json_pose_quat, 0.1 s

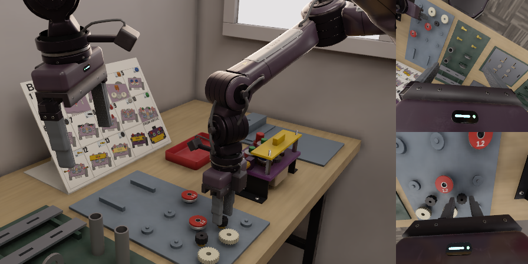R 460 -22 33, 0 0 -100, 0 -100 0, 34. L 523 287 303, -4 -14 -99, -36 92 -12, 110. Base. Camera 85 652 541, 51 -77 -38, -82 -57 3
{"right": {"position": [0.460, -0.022, 0.033], "rotation": [0.000, -1.000, 0.001, 0.002], "gripper": 0.034}, "left": {"position": [0.523, 0.287, 0.303], "rotation": [0.033, 0.183, -0.980, 0.065], "gripper": 0.110}, "base": [0.000, 0.000, 0.000]}

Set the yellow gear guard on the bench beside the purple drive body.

{"right": {"position": [0.459, -0.026, 0.067], "rotation": [-0.001, -1.000, 0.020, 0.001]}, "left": {"rotation": [0.032, 0.183, -0.981, 0.064]}}
